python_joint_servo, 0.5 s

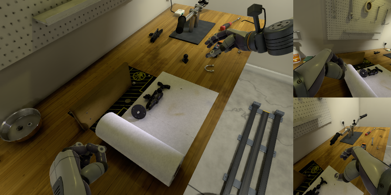R joints -15 121 18 137 -132 68 -15, 519 -330 198, 71 27 -65, 35 -94 0, 56, tips 15 11 124, 24 82 125, 6 82 125, -10 40 66, -22 39 60. L joints 38 25 4 115 60 -81 34, 578 185 217, 23 -73 -65, -94 2 -35, 0, tips 31 -56 83, 19 -38 120, 6 -44 75, -10 -40 66, -22 -39 60. Torso joints 655. Camera 388 234 560, 41 -51 -76, -82 -57 -6
right.servo_j([-0.268, 2.111, 0.309, 2.393, -2.307, 1.185, -0.268])
right.gripper.move(0.056)
right.move_thumb(0.015, 0.011, 0.124)
right.move_index(0.024, 0.082, 0.125)
right.move_middle(0.006, 0.082, 0.125)
right.move_ring(-0.010, 0.040, 0.066)
right.move_little(-0.022, 0.039, 0.060)
left.servo_j([0.658, 0.435, 0.068, 2.006, 1.047, -1.422, 0.590])
left.gripper.move(0.000)
left.move_thumb(0.031, -0.056, 0.083)
left.move_index(0.019, -0.038, 0.120)
left.move_middle(0.006, -0.044, 0.075)
left.move_ring(-0.010, -0.040, 0.066)
left.move_little(-0.022, -0.039, 0.060)
torso.move(0.655)

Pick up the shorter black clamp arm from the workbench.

right.servo_j([-0.450, 2.206, 0.354, 2.242, -2.386, 0.854, -0.487])
right.gripper.move(0.033)
right.move_thumb(0.015, 0.022, 0.123)
right.move_index(0.023, 0.076, 0.125)
right.move_middle(0.006, 0.076, 0.124)
right.move_ring(-0.010, 0.040, 0.065)
right.move_little(-0.021, 0.039, 0.058)
left.servo_j([0.658, 0.435, 0.069, 2.005, 1.049, -1.421, 0.589])
left.move_thumb(0.024, -0.046, 0.081)
left.move_index(0.017, -0.048, 0.125)
left.move_little(-0.022, -0.038, 0.060)
